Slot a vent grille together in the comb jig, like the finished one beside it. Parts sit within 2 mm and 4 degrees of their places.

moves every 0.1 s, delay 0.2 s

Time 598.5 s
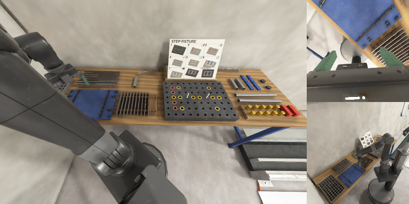C554 R401602343500600500564500577110e451503277 E450555

hold
E490499
E465497
E431494
E402492
E389491
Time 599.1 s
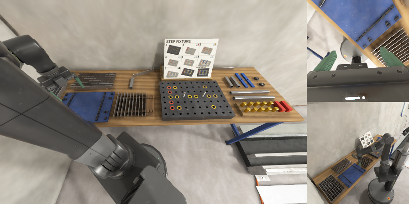C554 R393602335500600500558500581110e448503273 E446554

E396492
E421494
hold
hold
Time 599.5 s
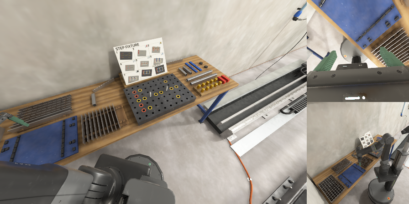C552 R359603276500600500517500598110e436504244 E420552

hold
hold
hold
hold
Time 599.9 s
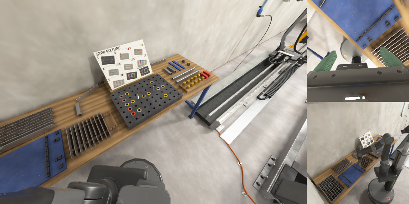C552 R355603260500600500506500600110e435504236 E414552

hold
R500500502500501500500
R500501506500503500496
R501503512500505500500
R501504518500507500490
R501506524500510500500
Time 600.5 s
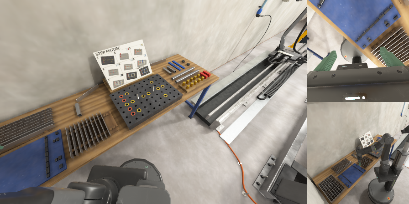C552 R355604261500600500509500600110e435504236 E414552

R500507529500512500493
R500508535500514500500
R501509539501516500494
R502510540501517500500
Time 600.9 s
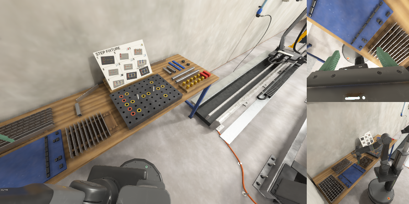C552 R355606272500600499524501597093e431505239 E414552

R501510540501517500493
R501510541500517500500
R501510541500516500494
R501508537501515500500
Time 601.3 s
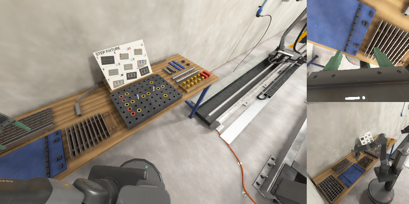C552 R356611290500600500548500588080e424507244 E414552

R501507532501514500497
R501505526501511500500
R501504521501508500500
R501503513500506500500
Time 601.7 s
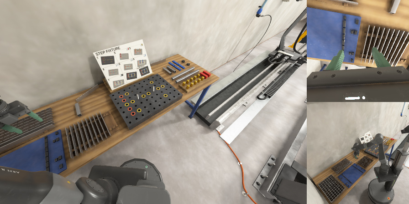C552 R356614305500600499566500575071e417509252 E414552

R501501508
R501500503501501500500
R501500500501501500503
R500499498500500500503
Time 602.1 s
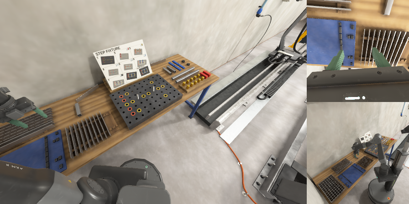C552 R356616311500600499571500570071e414511255 E414552

R500499499500500500503
R501499499500500500503
R501500499500500500496
hold
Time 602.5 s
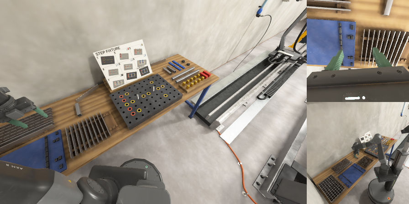C552 R356616311500600500571500570074e414511256 E414552

hold
hold
R501499499
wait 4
R501499498
hold
hold
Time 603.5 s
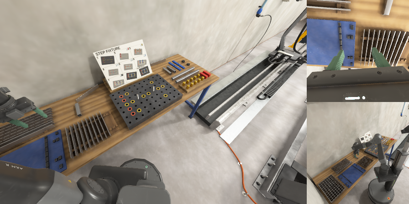C552 R356616311500600500571500570070e414511256 E414552

R501499499
hold
R501499500
R501500502500501501500
R502501506500503501503
R502502512500506500500
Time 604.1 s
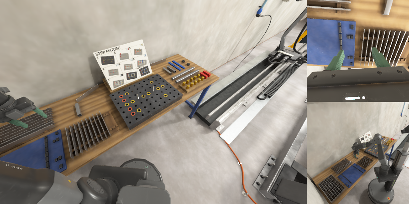C552 R356615311500600500571500570070e414511255 E414552

R501504518500508500495
R501505525500510500500
R503506531501513500490
R503507537501516500500
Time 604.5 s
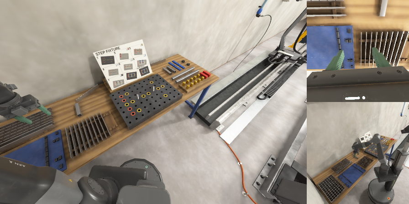C552 R356617317500600499578501563073e412512258 E414552

R504508541500517500496
R504508542500518500500
R504508542501518500497
R503507541501517500500
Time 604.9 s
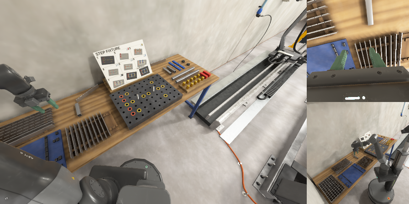C552 R357620334500600499590500543057e408517268 E414552

R503507540500517500496
R503507540500518500500
R503508541501518500496
R503508541501517500500
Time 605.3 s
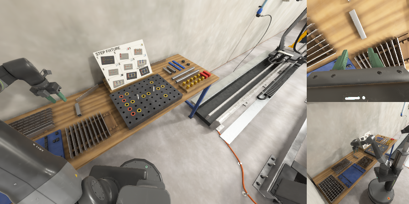C552 R358624352500600499598500518050e403524280 E414552

R503508541501517500497
R503508542501518501500
R503508541500518501496
R503508541500518500500
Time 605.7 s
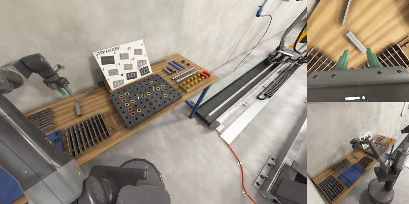C552 R359628370500600500600500491043e400533292 E414552

R503508541501517500497
R503508541501517500500
R503509539501516500500
R502513533501512500500
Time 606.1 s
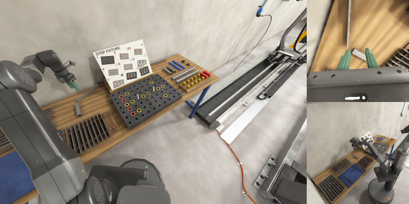C552 R360632388500600500594500466036e397546305 E414552

R502515526500509500500
R501516519500506500500
R501517514501503501503
R501513508
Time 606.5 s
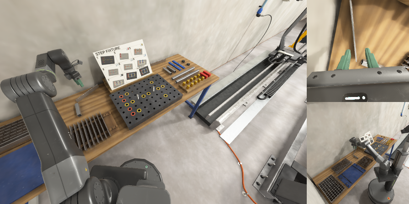C552 R360637401500600499587499450036e395563316 E414552

R501508504
R500503501
R500500500500500500496
hold
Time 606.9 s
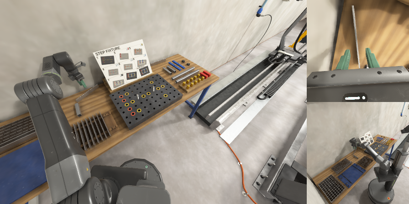C552 R360643405500600500586500449039e394570319 E414552

hold
R501499498500500500505
R501499498500500500514
hold
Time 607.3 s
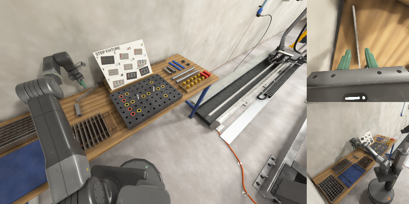C552 R360643405500600500586500449034e394571320 E414552

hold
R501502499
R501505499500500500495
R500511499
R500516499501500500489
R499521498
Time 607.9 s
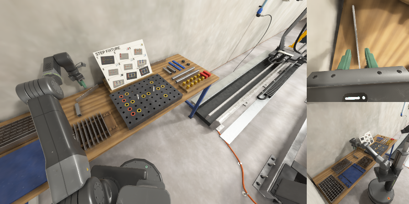C552 R360644405500600500586500449034e394572320 E414552

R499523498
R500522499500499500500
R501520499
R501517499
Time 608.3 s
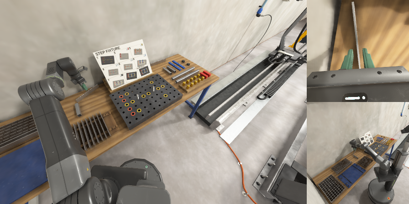C552 R359653405500600500586500449023e393575320 E414552

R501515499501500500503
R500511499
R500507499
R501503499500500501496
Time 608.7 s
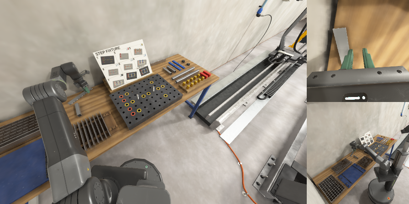C552 R359661405500600500586500449023e392578321 E414552

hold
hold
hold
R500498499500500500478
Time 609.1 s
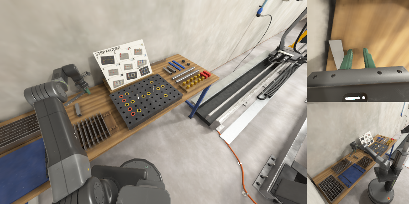C552 R359664405500600500586500449026e393579322 E414552

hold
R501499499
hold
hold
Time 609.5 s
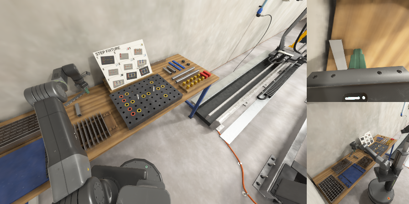C552 R359663405500600500586500449000e392579322 E414552

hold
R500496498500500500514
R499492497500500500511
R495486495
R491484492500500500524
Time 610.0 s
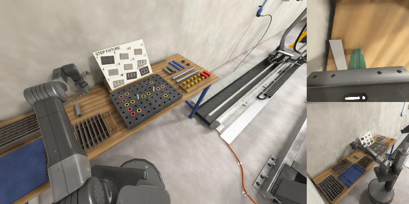C552 R359663405500600500586500449000e392579322 E414552

R483487487
R476492483500500500527
R469497479
R466499477500500500537
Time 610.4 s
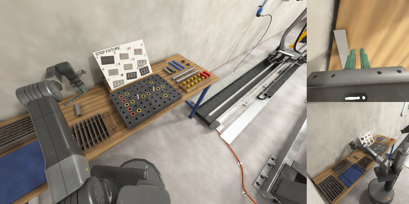C552 R353657401500600500586500449011e390576319 E414552

R468500478
R473500481500501500503
R479503484
R484505487
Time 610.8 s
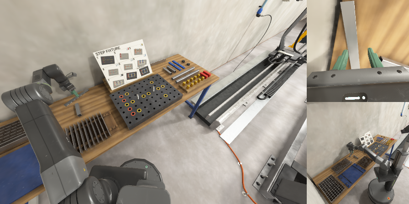C552 R340657392500600500586500449052e384575314 E414552

R490505491
R495503494
R498501497
hold
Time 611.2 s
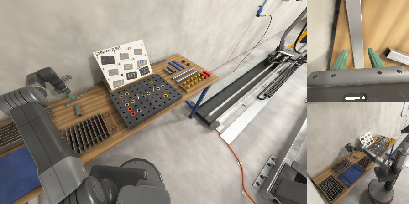C552 R333660388500600500586500449052e380576311 E414552

R501499499
hold
R501499499500500500503
R501501499
R501504499500500500497
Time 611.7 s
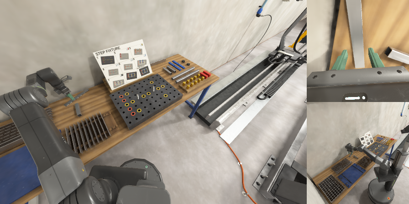C552 R333660387500600500586500449052e379576311 E414552

R502506499
R502507499500499501492
R502508499
R501508499500500500500
